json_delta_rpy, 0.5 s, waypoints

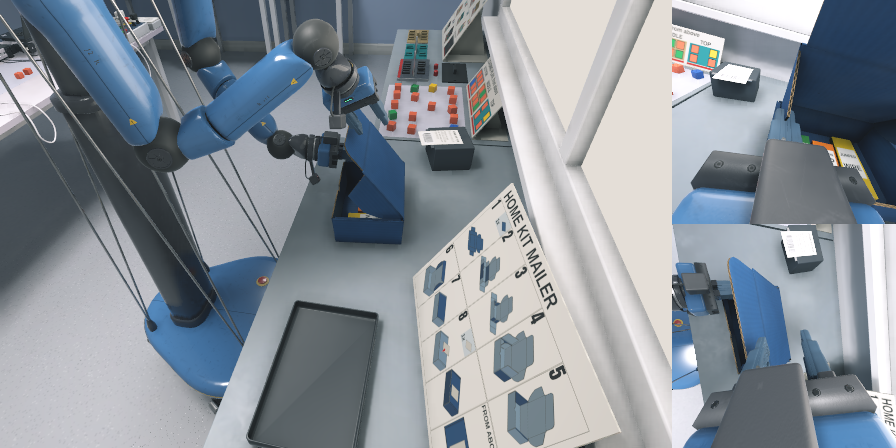R 494 14 269, 36 44 -82, 91 6 42, 47. L 469 146 106, 99 10 -11, 10 -99 4, 2. Base. Camera 584 -740 675, -17 72 -67, 98 19 -4

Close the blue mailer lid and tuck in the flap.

{"right": {"position": {"x": -7.0, "y": 58.5, "z": 1.3}, "rotation": {"roll": 0.4, "pitch": -0.3, "yaw": 0.0}, "grip": 0.64}, "left": {"position": {"x": 0.1, "y": 0.1, "z": 0.4}, "rotation": {"roll": 0.0, "pitch": -0.4, "yaw": 0.1}, "grip": 0.00}, "base": {"forward": 0.1, "left": 0.0, "turn_left": 0.0}}
